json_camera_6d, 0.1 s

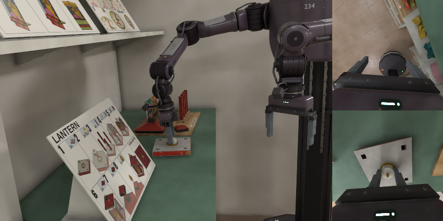R 22 116 1292, 18 96 22, 20 -25 95, 36. L 356 75 906, 7 97 25, -68 -14 72, 110. Base. Camera 479, -7 -97 -25
{"right": {"position": [0.022, 0.116, 1.292], "rotation": [-0.963, 0.123, 0.240, 0.203, -0.253, 0.946], "gripper": 0.036}, "left": {"position": [0.356, 0.075, 0.906], "rotation": [-0.727, 0.219, -0.651, -0.683, -0.135, 0.718], "gripper": 0.110}, "base": [0.000, 0.000, 0.000]}

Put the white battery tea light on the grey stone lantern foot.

{"right": {"position": [0.022, 0.121, 1.293], "rotation": [-0.963, 0.122, 0.240, 0.203, -0.252, 0.946], "gripper": 0.026}, "left": {"position": [0.356, 0.075, 0.906], "rotation": [-0.727, 0.218, -0.651, -0.683, -0.136, 0.718], "gripper": 0.110}, "base": [0.000, 0.000, 0.000]}
